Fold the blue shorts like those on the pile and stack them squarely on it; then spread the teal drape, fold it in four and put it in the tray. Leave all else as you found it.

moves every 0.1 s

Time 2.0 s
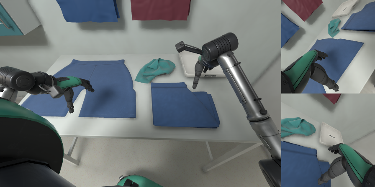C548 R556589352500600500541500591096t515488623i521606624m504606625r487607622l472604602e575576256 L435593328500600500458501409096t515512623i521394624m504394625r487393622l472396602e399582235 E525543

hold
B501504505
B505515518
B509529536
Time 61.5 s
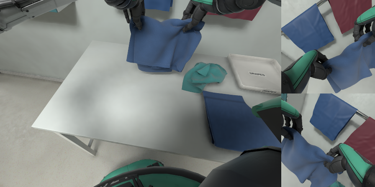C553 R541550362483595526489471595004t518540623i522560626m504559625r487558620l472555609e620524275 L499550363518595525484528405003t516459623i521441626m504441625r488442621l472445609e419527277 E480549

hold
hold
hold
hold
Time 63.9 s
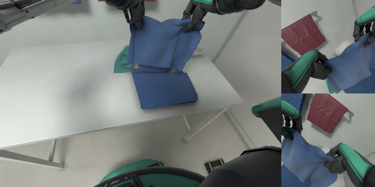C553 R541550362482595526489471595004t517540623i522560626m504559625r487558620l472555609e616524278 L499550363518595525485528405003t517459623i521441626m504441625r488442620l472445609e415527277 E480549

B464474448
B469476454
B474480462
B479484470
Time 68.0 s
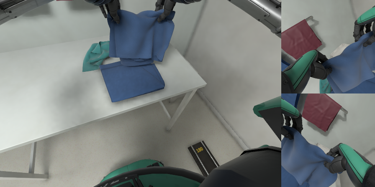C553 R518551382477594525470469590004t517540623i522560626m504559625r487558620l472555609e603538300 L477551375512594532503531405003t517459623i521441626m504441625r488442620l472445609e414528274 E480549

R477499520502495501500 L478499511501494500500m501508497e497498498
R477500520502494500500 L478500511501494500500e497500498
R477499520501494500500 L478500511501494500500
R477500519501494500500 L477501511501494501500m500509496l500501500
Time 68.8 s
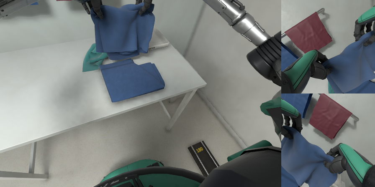C553 R500551397472593524457466583004t518540623i522560626m504559625r487558620l472555609e584542313 L460551384506593536517535408003t516459623i521441626m503441626r488442620l472446609e413528274 E480549

R478499520502495500500 L477500511501494500500
R480499518502495500500 L479499510501495501500
R482499516501496501500 L481499508501495501500
R487499513501497500500 L486499506501496501500
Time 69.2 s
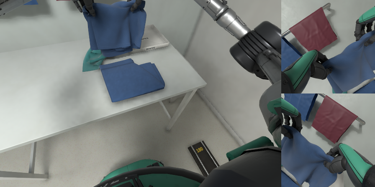C554 R491551405471593523450464579004t518540623i522560626m504559625r487558620l472555609e573541317 L451551388503593537524536410003t516459623i521441626m503441626r488442620l472446609e413528274 E480549

R491498509501498500500 L489499504501497500500
R496498505 L494500502
L497499500
hold
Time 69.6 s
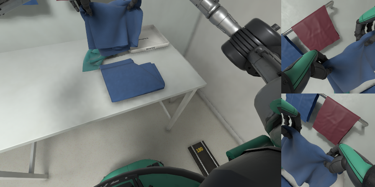C554 R487551408470593523448464577004t518540623i522560626m504559625r487558620l472555609e569540318 L447551390502592538527536411003t516459623i521441626m503441626r488442620l472446609e414529274 E480549

hold
hold
hold
hold
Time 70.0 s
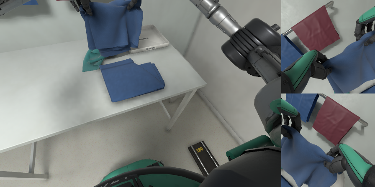C553 R487551408470592523448464577004t518540623i522560626m504559625r487558620l472555609e569540318 L447551390502592539527537411003t516459623i521441626m503441626r488442620l472446609e414529274 E480549

hold
hold
hold
hold
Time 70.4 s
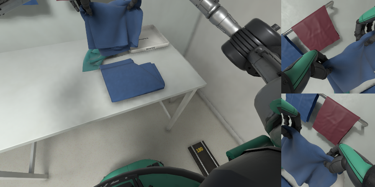C553 R487551408470592523448464577004t518540623i522560626m504559625r487558620l472555609e569540318 L447551390502592539527537411003t516459623i521441626m503441626r488442620l472446609e414529274 E480549

R503502500501500501500 L501502499501500501500
R504506500502501501500 L502506500502500502500
R506511499504501502500 L503510500503500502500
R507513499505501502500 L504513500504501502500e497505498
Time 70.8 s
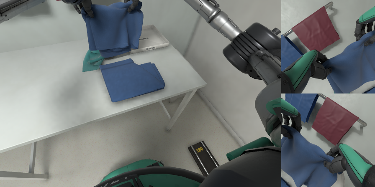C553 R487553408468591526449461577004t518540623i522560626m504559625r487558620l472555609e571542318 L448553391501591541526539412003t516459623i521441626m503441626r488442620l472446609e414530274 E480549

R507515497506501503500 L504516499505501503500
R506515496506501503500 L504516497506501503500
R506516493506501503500 L504516494506500503500
R507516490506501502500 L505516490506500502500
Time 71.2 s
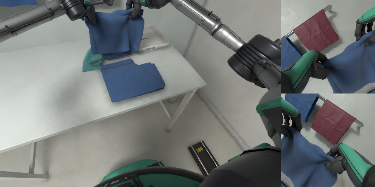C553 R489560407465587534452452573004t518540623i522560626m504559625r487558620l472555609e576547315 L450560390497587548524548415003t516459623i521441626m503441626r488442620l472446609e412534273 E480549

R508515487506501502500 L506515487505500502500
R508514486506500502500 L506515485505500502500
R508513486505500502500 L506514485505500503500
R507513486505500502500 L505514486505500502500
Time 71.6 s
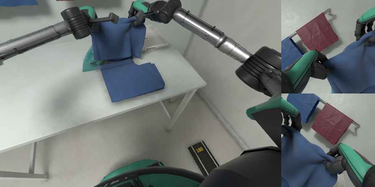C553 R492566402463583541454445570004t518541623i522560626m504559625r487558620l472555609e583552310 L452566385495584555522554419003t517459623i521441626m503441626r488442620l472446609e408539270 E480549

R507513486504500502500 L505513487504500502500
R507513486504500502500 L505513487504500502500e495507495
R507513486504500502500 L506513486504500502500
R508513486504500502500 L506512486504500502500
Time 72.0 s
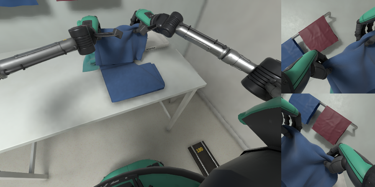C553 R494572397460580545455440566004t518541623i522560626m504559625r487558620l472555609e588556305 L455572380493580560520560422003t517459623i521441626m503441626r488442620l472446609e406543268 E480549

R507511487503500501500 L505512486503499501500
R506509488503500501500 L504510488503499501500
R505507490 L503508490502500501500
R504506493502500501500 L503505493
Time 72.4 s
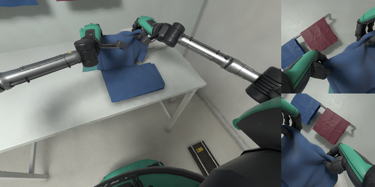C553 R496575393459578548456437564004t518541623i522560626m504559625r487558620l472555609e592560301 L456575376492578562520562424003t517459623i521441626m503441626r488442620l472446609e405547266 E480549

L501502496501500501500
hold
R501499500
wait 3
R501499499 L500499499
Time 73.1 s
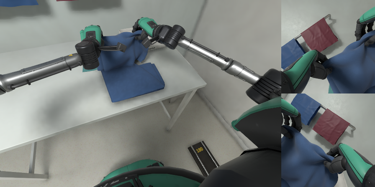C553 R496576392459577549456436564004t518541623i522560626m504559625r487558620l472555609e593561300 L457576375492577563519563425003t517458623i521441626m503441626r488442620l472446609e405547266 E480549

R502501497 L501500497
R503502495 L502502495
R504504491501500500500 L503504492501500501500
R504506488502500500500 L504506490502500501500
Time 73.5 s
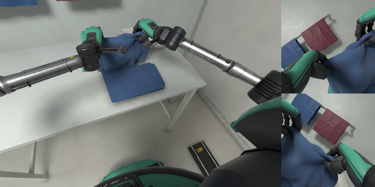C553 R497577391459577549456436564004t518541623i522560626m504559625r487558620l472555609e594561298 L457577374492577563519563425003t517458623i521441626m503441626r488442620l472446609e404548265 E480549

R505508486502500500500e509506489 L505508487e497504497
R506509485502501501500e509506488 L506509486502500501500e497504497
R506510485502501501500e509507486 L507509486502501501500
R506509485502500501500e507509485 L506510486502501501500
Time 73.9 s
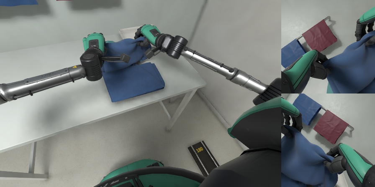C553 R499581384459575552458434562004t518541623i522560626m504559625r487558620l472555609e598564293 L460580368491575566518566427003t517459623i521441626m503441626r488442620l472446609e403550264 E480549

R505510485502500500500e507509485 L506510485
R505511485 L506511485501500501500
R506511485501500500500 L506511486
R506511485501500501500 L506511486502500500500
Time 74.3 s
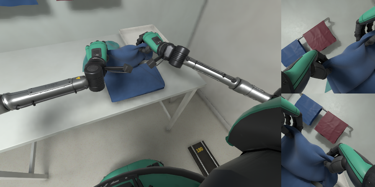C553 R501585379459574553458433561004t518541623i522560626m504559625r487558620l472555609e600567288 L462585363491574567517567428003t517459623i521441626m503441626r488442620l472446609e403553262 E480549

R506511486502500501500 L506511485
R506511486 L506511485501500501500
R506511486 L506512486501500501500
R506512486501500501500 L506512487e501506498
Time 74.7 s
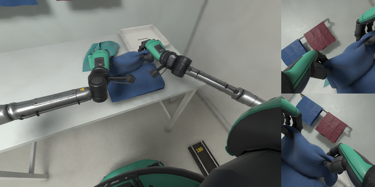C553 R504589373458573554458431560004t518541623i522560626m504559625r487558620l472555609e602570281 L465589357490572568516569429003t517459623i521441626m503441626r488442620l472446609e403557260 E480549

R506512486 L506512487501500500500e501505498
R506512486501500500500 L506511486501500501500
R505510486502500500500 L505511486
R505512486 L505512486501500501500
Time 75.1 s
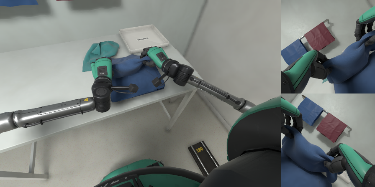C553 R506594368457571556459430558004t518541623i522560626m504559625r487558620l472555609e603574274 L467594352490571569516570430003t517459623i521441626m503441626r488442620l472446609e403559259 E480549

R505513486501501501500 L505512487
R505512487 L506512487502500500500
R505512486501500500500 L505512487
R506512486501500500500 L505512486
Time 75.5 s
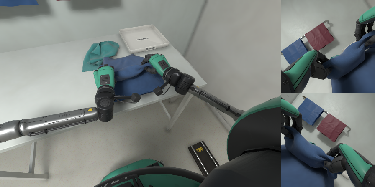C553 R508599363457570557460429558004t518541623i522560626m504559625r487558620l472555609e603579265 L469599347490570571516571432003t517459623i521441626m503441626r488442620l472446609e404563257 E480549

R506512486 L505511486e502504498
R505512487 L505512486
R505511487 L506512487
R505512486 L505512487
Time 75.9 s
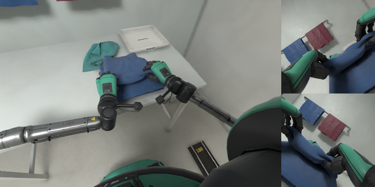C553 R510604358457570557460429557004t518541623i522560626m504559625r487558620l472555609e602582257 L471604342490570571516571432003t517459623i521441626m503441626r488442620l472446609e405566256 E480549

R505511487 L505511487
R505510489 L504509488
R504508491 L504508491
R503506493 L503506494
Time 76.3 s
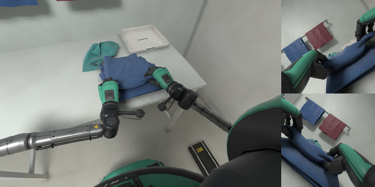C553 R512609353457570557460429557004t518541623i522560626m504559625r487558620l472555609e601583250 L473608337490570571516571432003t517459623i521441626m503441626r488442620l472446609e406568255 E480549

L501503497
hold
L500500499
hold
hold
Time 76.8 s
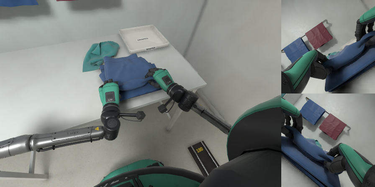C553 R513609352457570557460429557004t518541623i522560626m504559625r487558620l472555609e600584249 L473609336490570571516571432003t517459623i521441626m503441626r488442620l472446609e406569255 E480549

R501500499 L502500498
R502501498 L503501498500500501500
R503502497 L504502497
R503502497 L504502497
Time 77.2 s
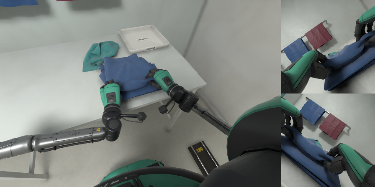C553 R514610352457570557460429557004t518541623i522560626m504559625r487558620l472555609e600584248 L474610336489570571515572432003t517459623i521441626m503441626r488442620l472446609e407570255 E480549

R503502497 L504502497501501500500
R503502497 L504501498
Rt501524489
L501500499
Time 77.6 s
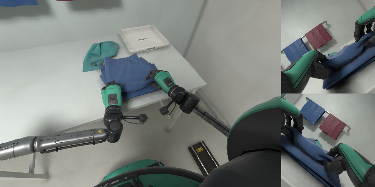C553 R514611351457570557460428557004t518541623i522560626m504559625r487558620l472555609e600584247 L476611335490569571514572432003t517459623i521441626m503441626r488442620l472446609e408570255 E480549

R501499500
hold
Rm500492497
L500499500
R499498501t499514494i499489496m500499499r500505501l499506502 L500497502t501487494i499511496m501502498r500495501l499493502e500496504
R498495503t498490501i499508500m500512500r500515502l499516503 L500495504t499511501i500491500m501488500r500485502l498484503
R497493505t497470502i499518500m500518500r500520502l500529500 L500493506t498530502i500479500m501482500r500480502l499474501
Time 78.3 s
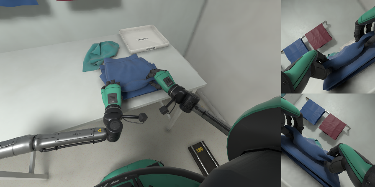C553 R514610351457570557460429557005t518541623i522561626m504561625r487561621l472558610e601583248 L476610336490569572514572432004t516459623i521440626m504439626r488440621l472443610e408569256 E480549

R497493505t497467501i499524499m500523500r500522500 L499493506t499534502i500479500m500477500r500478500l501475499
R496494505t499473500i500520499m500515500l501513498 L498493506t500527500i500480499
R496495505500500500500i500510499m500509500r500508499l501507499 L498495505t500515499i500491499r500492499l502490498
R496495505t500487500 L498495506t500511499l501496499
